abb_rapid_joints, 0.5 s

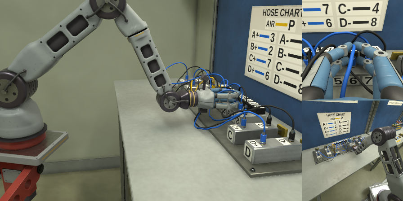R joints 76 45 110 -6 -65 92, 523 -741 98, 34 -94 -2, -94 -34 1, 0, tips 18 -6 148, 18 9 147, -18 14 147, -18 -15 147. Torso joints 330. Base. Camera -469 -620 402, 93 18 -32, 19 -98 0
MoveAbsJ [75.6,45.5,110.2,-6.4,-64.7,92.2], vmax, fine, tool0;
g_MoveTo 0.0;
Set_thumb [18.0,-5.9,147.5];
Set_index [18.4,8.7,147.4];
Set_middle [-18.4,14.4,146.9];
Set_ring [-18.4,-15.1,146.7];
Set_torso [330.0];
Set_base [0.0,0.0,0.0];

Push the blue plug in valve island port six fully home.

MoveAbsJ [75.6,45.1,110.2,-6.3,-64.2,92.3], vmax, fine, tool0;
Set_thumb [18.8,23.8,129.5];
Set_index [18.4,-30.8,120.8];
Set_middle [-18.4,-23.2,124.1];
Set_ring [-18.4,22.1,124.6];
